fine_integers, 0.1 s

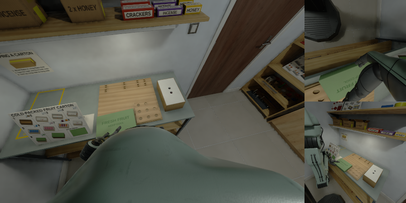R 350 205 132, 72 -47 -51, -15 62 -77, 115, tips 19 -13 147, 31 126 149, 8 126 149, -13 49 80. Base. Head -12 57. Camera 98 -14 869, 53 -11 -84, -20 -98 0
35039,20527,13249,-6088,21949,-9694,11520,1938,-1300,14745,3067,12555,14906,831,12603,14941,-1339,4860,7961,0,0,0,-2027,9995

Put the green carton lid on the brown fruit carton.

34643,20557,12826,-7682,20879,-9865,11520,1932,-1304,14744,3063,12554,14942,835,12593,14944,-1336,4876,7885,0,-1,4,-2047,9992
